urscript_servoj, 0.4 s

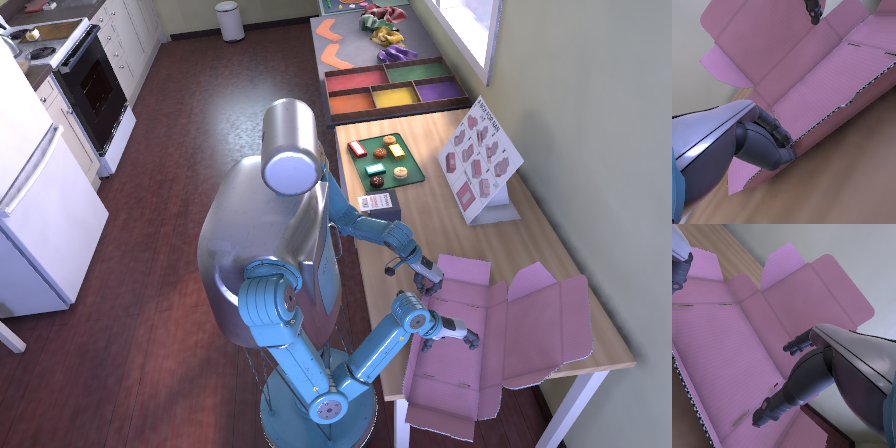R joints 19 14 -25 124 8 -94 20, 441 -131 119, 0 0 -100, 98 20 0, 96, tips 15 -12 123, 21 101 126, 4 106 125. L joints 17 14 -40 121 0 -92 34, 395 78 66, -7 1 -100, -98 17 7, 0, tips 15 -39 124, 21 -51 124, 5 -52 125. Torso joints 345. Base. Camera 314 -747 1166, -14 70 -70, 99 10 -9
servoj([0.3293, 0.2427, -0.4438, 2.1682, 0.1351, -1.6406, 0.3500]) # right
rq_move(0) # right
set_thumb([0.015, -0.012, 0.123]) # right
set_index([0.021, 0.101, 0.126]) # right
set_middle([0.004, 0.106, 0.125]) # right
servoj([0.2881, 0.2444, -0.6996, 2.1138, 0.0044, -1.6112, 0.5883]) # left
rq_move(255) # left
set_thumb([0.015, -0.039, 0.124]) # left
set_index([0.021, -0.051, 0.124]) # left
set_middle([0.005, -0.052, 0.125]) # left
set_torso([0.345])
set_base([0.000, 0.000, 0.0000])

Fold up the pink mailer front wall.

servoj([0.3295, 0.2423, -0.4445, 2.1684, 0.1343, -1.6410, 0.3502]) # right
set_index([0.020, 0.106, 0.124]) # right
set_middle([0.004, 0.106, 0.126]) # right
servoj([0.1998, 0.2640, -0.7025, 2.2091, -0.0892, -1.6687, 0.6671]) # left
set_thumb([0.018, -0.063, 0.113]) # left
set_index([0.020, -0.038, 0.118]) # left
set_middle([0.005, -0.042, 0.120]) # left
